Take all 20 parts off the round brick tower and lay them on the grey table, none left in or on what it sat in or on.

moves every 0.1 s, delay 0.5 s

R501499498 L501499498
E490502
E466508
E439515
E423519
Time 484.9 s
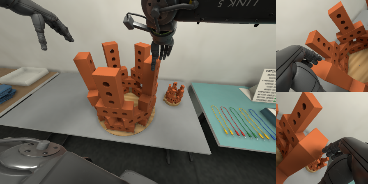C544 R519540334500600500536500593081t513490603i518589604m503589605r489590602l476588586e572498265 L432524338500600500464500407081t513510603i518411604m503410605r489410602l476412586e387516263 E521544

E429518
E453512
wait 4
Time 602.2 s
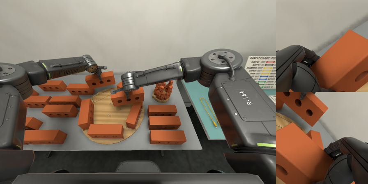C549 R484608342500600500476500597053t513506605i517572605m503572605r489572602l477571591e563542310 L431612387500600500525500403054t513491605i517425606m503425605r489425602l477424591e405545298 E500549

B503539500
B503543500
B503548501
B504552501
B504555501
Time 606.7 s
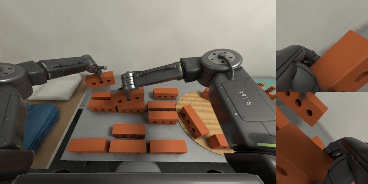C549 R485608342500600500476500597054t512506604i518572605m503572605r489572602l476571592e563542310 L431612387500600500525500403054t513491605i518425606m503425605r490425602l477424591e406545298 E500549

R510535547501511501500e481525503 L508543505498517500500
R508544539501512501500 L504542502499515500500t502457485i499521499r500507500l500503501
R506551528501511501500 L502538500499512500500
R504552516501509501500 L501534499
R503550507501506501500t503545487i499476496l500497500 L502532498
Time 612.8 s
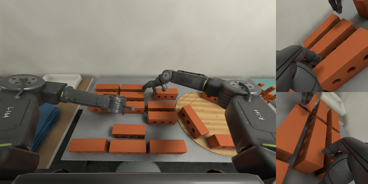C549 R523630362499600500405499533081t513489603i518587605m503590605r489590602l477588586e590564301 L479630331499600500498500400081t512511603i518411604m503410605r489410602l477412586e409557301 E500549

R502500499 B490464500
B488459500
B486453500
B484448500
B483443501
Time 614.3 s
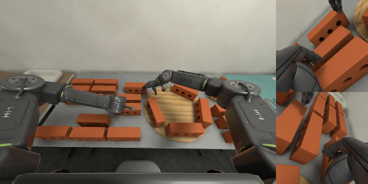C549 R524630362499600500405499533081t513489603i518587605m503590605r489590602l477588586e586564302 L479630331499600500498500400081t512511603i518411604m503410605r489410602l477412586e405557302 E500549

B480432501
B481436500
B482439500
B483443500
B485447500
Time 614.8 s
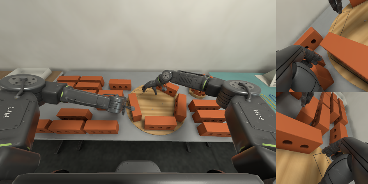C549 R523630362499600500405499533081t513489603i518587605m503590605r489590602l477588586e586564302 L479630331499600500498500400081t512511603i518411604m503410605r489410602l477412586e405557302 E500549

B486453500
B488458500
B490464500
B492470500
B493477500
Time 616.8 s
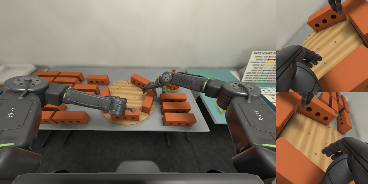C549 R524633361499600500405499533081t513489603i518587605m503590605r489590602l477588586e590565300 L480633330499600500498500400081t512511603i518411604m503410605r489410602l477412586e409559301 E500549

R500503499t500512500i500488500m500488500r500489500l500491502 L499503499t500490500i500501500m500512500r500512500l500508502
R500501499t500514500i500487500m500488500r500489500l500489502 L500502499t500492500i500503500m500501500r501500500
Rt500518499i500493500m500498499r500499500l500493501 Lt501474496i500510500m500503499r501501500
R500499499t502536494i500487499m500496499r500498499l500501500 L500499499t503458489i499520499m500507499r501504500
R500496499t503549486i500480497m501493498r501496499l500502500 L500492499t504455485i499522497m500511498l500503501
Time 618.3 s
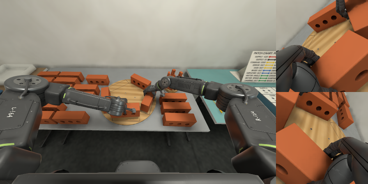C549 R524638360500600500409500541053t515507605i517573605m503573605r489572602l477573592e590567300 L481629330500600500498500400053t516491605i517425605m503425605r489426602l476427592e410558301 E500549

R483476501500518500500 L433498524
R483477501500518500500t499544486l500499500 L434499525e470501463
R483478501500519500500 L434499524e474500465
R482478500500518500500 L436499523e481500471
R482478500500518500500r501494500l500498501 L440499522
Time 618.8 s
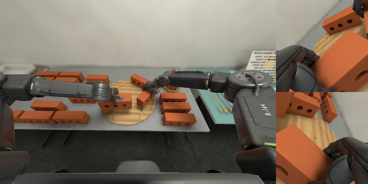C549 R519627360500600500422500562053t514507605i517573605m503573605r489573602l477574592e590555302 L465613336500600500498500400053t515491605i517425605m503425605r489426602l477426591e397545292 E500549

R484481500500516500500 L451499518t498457485m501513498l501505501
R487484501500513501500 L463498513
R492490500501508501500 L479498507
L491498503
hold
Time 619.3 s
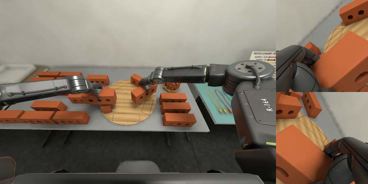C549 R512618361500600500441500581053t513507605i517573605m503573605r489573602l477574592e586547304 L437614347500600500498500400053t514491605i517425605m503425605r489425602l477426591e383546276 E500549

hold
hold
R501499499
hold
L502499498
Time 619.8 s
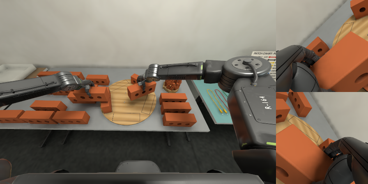C549 R508613362500600501454499589053t513507605i517573605m503573605r489573602l477574592e582545306 L425613352500600500498500400054t512491605i517425606m503425605r489425602l477426591e381546270 E500549

R501499499500501500500
Li501525497l500505501
R501499498
L501499499
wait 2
B500502500
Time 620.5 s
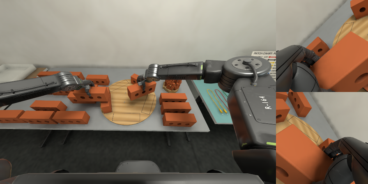C549 R507613362500600501454499589053t513507605i517573605m503573605r489573602l477574592e581545306 L425613351500600500498500400054t512491605i517425606m503425605r489425602l477426591e380547270 E500549

L501499499500501500500 B499507500
B497515500
B496524499
B495532499
B494539499
B493545499
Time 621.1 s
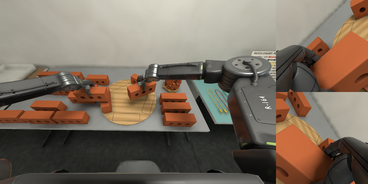C549 R507613362500600501454499589053t513507605i517573605m503573605r489573602l477574592e581545305 L425613351500600500498500400054t512491605i518426606m503425605r489425602l477426591e379547270 E500549

Rt502544486i500475496l499499500 B492551499
B491556499
B490561498
B489564498
B489566498
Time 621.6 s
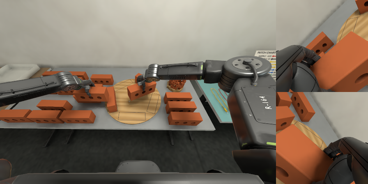C549 R507613362499600501454499589053t513507605i517573605m503573605r489573602l477574592e581545306 L425613351500600500498500400054t512491605i518426606m503425605r489425602l477426591e380547270 E500549

R500499499 Lt501457485i499524497 B489567499
B489567499
B489566499
B490564498
B490561498
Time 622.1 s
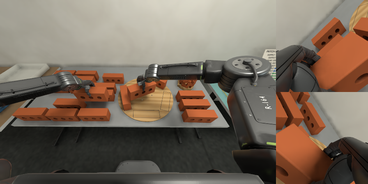C549 R507613362500600501454499589053t513507605i517573605m503573605r489573602l477574592e581545305 L425613351500600500498500400054t512491605i518426606m503425605r489425602l477426591e380547270 E500549

B491556498
B492551499
B493545499
B494539499
Rm500487498l501499500 B495532499
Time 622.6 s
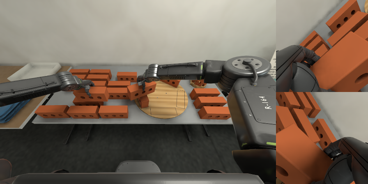C549 R508613362500600501454499589053t513507605i517573605m503573605r489573602l477574592e582545306 L425613351500600500498500400054t512492605i517426606m503425605r489425602l477426591e381547270 E500549

B496524500
B497515500
B499507500
hold
hold
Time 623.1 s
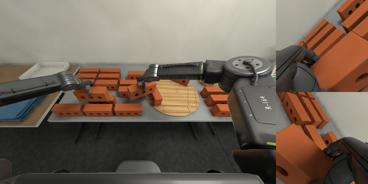C549 R508613362500600501454499589053t513507605i517573605m503573605r489573602l477574592e583545306 L426613352500600500497500400054t512492605i517426606m503425605r489425602l477426591e381546271 E500549

hold
hold
R492500499500503500500 L490499501
R485502500500507500500 L480499505
R477507501500512499500t500544486 L465500510
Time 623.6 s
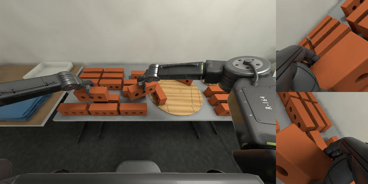C549 R508613362500600501454499589053t514507605i517573605m503573605r489573602l477573592e582545306 L426613352500600500497500400054t512492605i517426606m503425605r489425602l477426591e381546271 E500549

R471512502500515499500 L453501513
R470521501500517499500 L443503515500499499500
R474529501499518499500e457519509 L438506516
R481535500500519499500 L438513516499499499500
R488537500500519499500 L442521515
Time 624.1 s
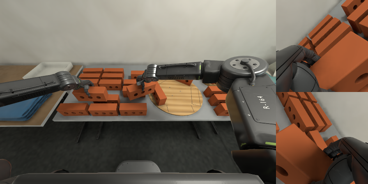C549 R506613362500600500457500590053t514507605i517573605m503573605r489573602l477573592e579546307 L423613352500600500497500400054t512492605i517426606m503425605r489425602l477426591e380547270 E500549

R494536499500516499500 L451534513
R497533499500513499500 L462544510t502456485i500524497m501513499l499505501e511518522
R499532499500508499500 L476551506e513521524
R501532499t499544486i500475496l499500500 L488551502
R501529499 L497546500
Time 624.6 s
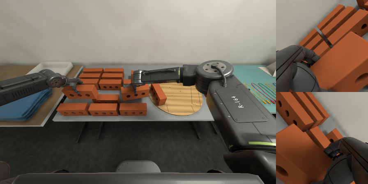C549 R495623363501600499480501598053t513507605i517573605m503573605r490573602l477573592e564552310 L400616359502600499498499400054t512492605i517426606m503425605r489425602l477426591e379549267 E500549

R501525498 L501538499
R501519498 L502529498500500500500
R501513499 L502520498
R501507499 L502511498
hold
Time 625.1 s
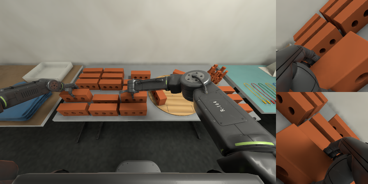C549 R493638363503600498497502600053t513507605i517573605m503573605r490573602l477574592e556562310 L384634363502600498498498400054t513492605i518426605m503425605r489425602l476426591e383556274 E500549

hold
hold
hold
Rt500524496i500487499m501493499r500497500 L501499499t500476496i500512500m500506500r500503500l500502501
R501498499t501500500i500499500m500499500r500499500l500499500 L501498499t500499500i500500501m500501500r500500501l500499500
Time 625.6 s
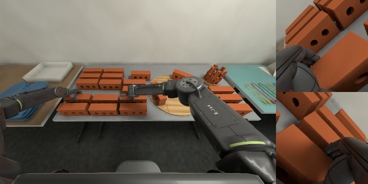C549 R493646363503600498498502600054t512507605i518573605m503573605r490573603l477574592e553568309 L384647364502600498498498400054t513492605i518426605m503425605r489425602l476426591e386563278 E500549

R501497499t500499500i500501500m500501500r500501500l500501500 Lt500501500i500499500m500499500r500499500
R501496499t500499500i500502500m500502500r500502500l500502499e498496501 L502496499t500501500i500498500m500498500r500498500l500499500
R501494499t499500500i500503500m500503500r500503500l500504499 L502490498t500501500i500498500m500498500r500497500l500500501
R501490499t499499500i500503500m500503500r500504500l499504499 L502482498t500507499i500493500m500493500r500493500l500497499
R501482499t500491499i500508500m500508500r500509500l499509496 L504470497500502500500t500515499i500491500m500488500r500491500l500493497
R503475499500501500500t500495500r500507500 L510462497500506500500t500516499i500491499m500488500r500489499l500488494
R509468500500503500500t500492500i500508500m500511500r500511500l500509496 L526463493500511500500i500494498e492479490
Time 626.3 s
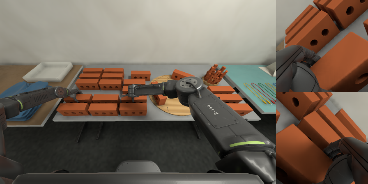C549 R492646363503600498497502600057t513503605i518573605m503573606r489573603l477573592e553568309 L384646364502600498498498400057t513494605i518424606m503424606r489425603l477425591e386563278 E500549

R517466502500506501500t500491499i500507499m500509500l499508496 L544471488500515500500t500504499e493482490
R529472506500508501500i500506499r500506499 L557482484500517500500t500501500e495488492
R539482509500510500500t501496499 L564491482500518500500e498493498
R545491511500510500500l500502499 L566496482500519500500
R548496511501510500500e526493497 L567499481500519499500
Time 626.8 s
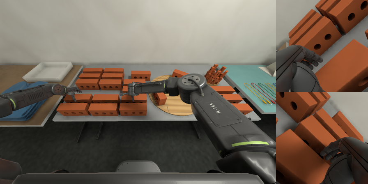C549 R493641363503600498498502600071t512498604i518581606m503581606r489582603l477579590e555564310 L385638363502600498496498400081t513507604i518414605m503413606r489415603l477418589e384558275 E500549

R549498511501510500500 L568499481500519499500
R549499510501510500500 L568499481500519499500
R550500510500510500500 L568499481500520499500
R550499511500511500500 L567499481500520500500
R550499511500511500500e523498493 L567499481500519500500e514499521
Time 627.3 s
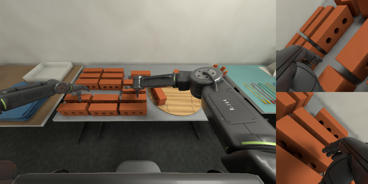C549 R504631366502600498509502600081t513489603i518589604m503590606r489590602l476586587e564558310 L406631358501600498473499404081t513511603i518415605m503410606r489411602l477412585e381553272 E500549

R549499511500510500500e521498493 L567499481500519499500e516498524
R549499511501510500500e520498493 L566498481500519499500e521498526
R549499511501510500500e518499493 L566499481500519499500e522499529
R549499510501510500500 L566499481500519500500
R549499510500510500500 L566499481500519500500
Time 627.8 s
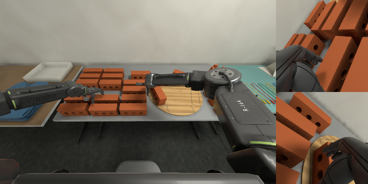C549 R525631371501600499524501597081t513489603i518589604m503590606r489590602l477588586e576557308 L433631350500600499447499415081t513511603i518415605m503410606r489411602l477412585e384553276 E500549

R549499511500510500500 L565499481501519500500
R548499511501510500500 L566498481501519499500
R547499511501510500500 L565498481501518499500e540502531
R547499510501510500500 L565499482500518499500
R543499509500509500500e506501496 L562498483500518500500
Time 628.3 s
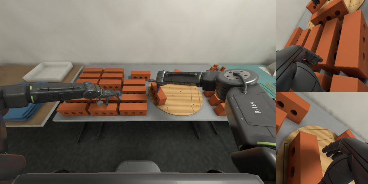C549 R545631376501600499538500593081t513489603i518589604m503590606r489590602l477588586e585555304 L461631343500600499426499433081t513511603i518415605m503410606r489411602l477412585e392552287 E500549

R537499507501508500500e504501498 L558499483500517500500
R529498506501506500500 L547498486501514499500
R522498504501505500500 L535499488501510499500
R513498502 L520499493
L509499496500503500500
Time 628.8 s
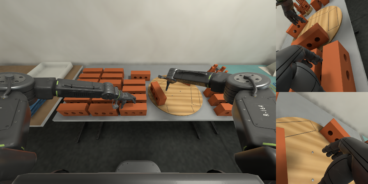C549 R567630381500600500552500585081t513489603i518589604m503590606r489590602l477588586e592557300 L491630335500600499409499458081t513511603i518415605m503410606r489411602l477412585e410553302 E500549

hold
hold
hold
hold
hold
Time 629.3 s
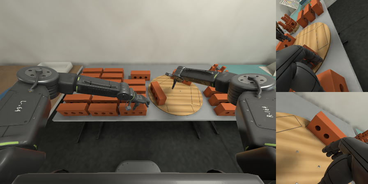C549 R578630384500600500559500581081t513489603i518589604m503590606r489590602l477588586e593556300 L508630330500600500403500474081t513511603i518415605m503410606r489411602l477412585e421553307 E500549

hold
L498500498
R498499499
hold
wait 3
B502498500
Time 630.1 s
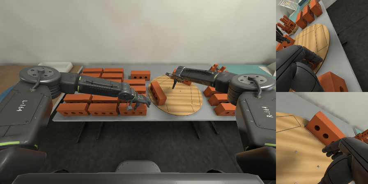C549 R578630384500600500559500581081t513489603i518589604m503590606r489590602l477588586e593557300 L508630330500600500403500475081t513511603i518415605m503410606r489411602l477412585e421553307 E500549

B509493500
B520486500
R502501501 B530479499
B538473499
B544469499
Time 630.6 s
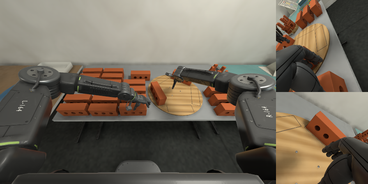C549 R578630384500600500559500581081t513489603i518589604m503590606r489590602l477588586e593557300 L508630330500600500403500475081t513511603i518415605m503410606r489411602l477412585e420553307 E500549

L501499499 B549465500
B551463499
B551464499
B549466499
B544469500
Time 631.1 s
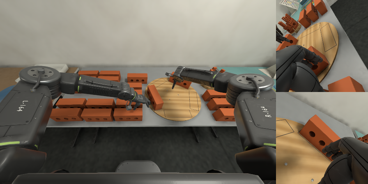C549 R578630384500600500559500581081t513489603i518589604m503590606r489590602l477588586e591557298 L508630330500600500403500475081t513511603i518415605m503410606r489411602l477412585e419554305 E500549

B536474500
B528480499
B518487499
hold
hold
